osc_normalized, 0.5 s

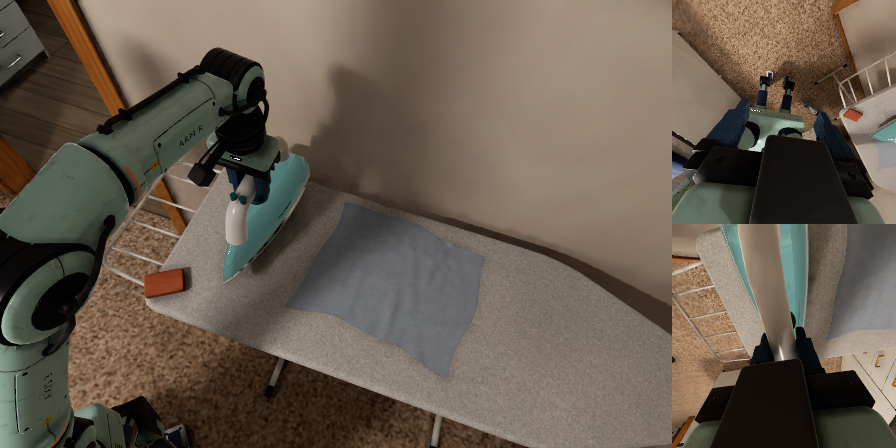R 196 -557 1038, 0 1 -100, -72 -69 0, 34. L 297 -22 1184, 0 0 -100, 0 -100 0, 94. Camera -203 -475 1596, 43 -28 -86, -45 -89 7

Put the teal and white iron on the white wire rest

[0.141, 0.160, -0.002, -0.003, -0.010, 0.012, 0.50, 0.000, 0.000, 0.000, 0.000, 0.000, 0.000, -1.00]
